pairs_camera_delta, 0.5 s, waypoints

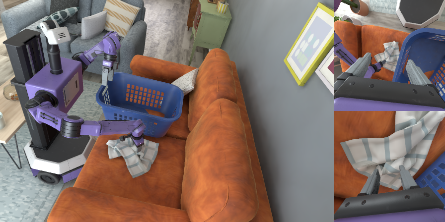R -190 223 1352, -13 65 75, -54 -68 49, 52. L -336 -171 1227, -21 90 39, 7 -38 92, 94. Camera 1202, 18 -74 -65

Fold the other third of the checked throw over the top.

R: position x=-2 y=+53 z=-38 rotation rx=-3.0 ry=-16.6 rz=-14.1 | L: position x=+0 y=+0 z=+0
